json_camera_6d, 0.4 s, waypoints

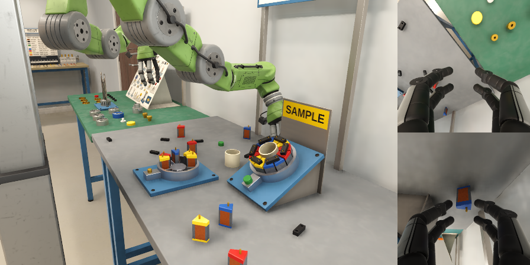R 299 44 926, 36 91 -18, 78 -19 59, 40, tips 18 -28 147, 18 28 147, -18 28 147, -18 -28 147. L -207 -225 1300, 14 95 28, 19 -30 93, 40, tips 18 28 147, 18 -28 147, -18 -28 146, -18 28 147. Base. Camera 1263, -1 -95 -31
{"right": {"position": [0.299, 0.044, 0.926], "rotation": [-0.507, 0.359, 0.784, 0.781, -0.193, 0.594], "gripper": 0.040, "thumb": [0.018, -0.028, 0.147], "index": [0.018, 0.028, 0.147], "middle": [-0.018, 0.028, 0.147], "ring": [-0.018, -0.028, 0.147]}, "left": {"position": [-0.207, -0.225, 1.300], "rotation": [-0.971, 0.081, 0.224, 0.190, -0.303, 0.934], "gripper": 0.040, "thumb": [0.018, 0.028, 0.147], "index": [0.018, -0.028, 0.147], "middle": [-0.018, -0.028, 0.146], "ring": [-0.018, 0.028, 0.147]}, "base": [0.000, 0.000, 0.000]}

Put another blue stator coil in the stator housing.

{"right": {"position": [0.299, 0.044, 0.926], "rotation": [-0.507, 0.359, 0.784, 0.781, -0.193, 0.594], "gripper": 0.017, "thumb": [0.018, -0.014, 0.144], "index": [0.018, 0.011, 0.143], "middle": [-0.018, 0.011, 0.143], "ring": [-0.018, -0.011, 0.143]}, "left": {"position": [-0.207, -0.225, 1.300], "rotation": [-0.971, 0.081, 0.224, 0.190, -0.303, 0.934], "gripper": 0.040, "thumb": [0.018, 0.028, 0.147], "index": [0.018, -0.028, 0.147], "middle": [-0.018, -0.028, 0.146], "ring": [-0.018, 0.027, 0.147]}, "base": [0.000, 0.000, 0.000]}
